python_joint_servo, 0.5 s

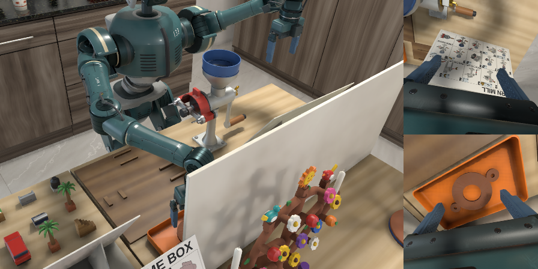R joints 84 24 -85 47 -96 88 -144, 622 -237 854, -1 0 -100, 22 97 0, 110. L joints 128 47 -97 88 116 -111 44, 440 265 1150, 0 0 -100, 0 100 0, 110. Torso joints 328. Base. Camera 1118 -697 1682, -58 54 -62, 64 77 7
right.servo_j([1.463, 0.419, -1.481, 0.828, -1.672, 1.543, -2.510])
right.gripper.move(0.110)
left.servo_j([2.234, 0.824, -1.695, 1.532, 2.021, -1.945, 0.768])
left.gripper.move(0.110)
torso.move(0.328)
base.move(0.000, 0.000, 0.000)

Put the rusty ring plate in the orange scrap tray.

right.servo_j([1.543, 0.717, -1.435, 1.438, -1.609, 1.692, -2.191])
left.servo_j([2.233, 0.824, -1.695, 1.531, 2.020, -1.945, 0.767])
